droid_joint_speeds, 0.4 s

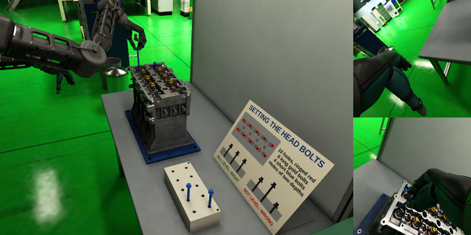R joints 52 32 -31 78 11 -97 60, 678 -395 392, 0 -4 -100, 64 -77 3, 4, tips 15 38 124, 24 56 125, 6 58 125, -10 43 55. L joints 40 12 -64 79 9 -70 62, 576 -4 163, 0 0 -100, -100 0 0, 96, tips 15 12 123, 21 -106 124, 4 -106 125, -13 -107 122. Torso joints 450. Camera -445 -968 782, 80 26 -54, 31 -95 0

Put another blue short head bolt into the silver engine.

[-0.06, 0.01, 0.01, 0.02, -0.01, 0.05, 0.03, 1.00, 0.000, 0.000, 0.000, 0.000, 0.000, 0.000, 0.000, 0.000, 0.000, 0.000, 0.000, 0.000, 0.00, 0.00, 0.00, 0.00, 0.00, 0.00, 0.00, 0.00, 0.000, 0.000, 0.000, 0.000, 0.000, 0.000, 0.000, 0.000, 0.000, 0.000, 0.000, 0.000, 0.000]
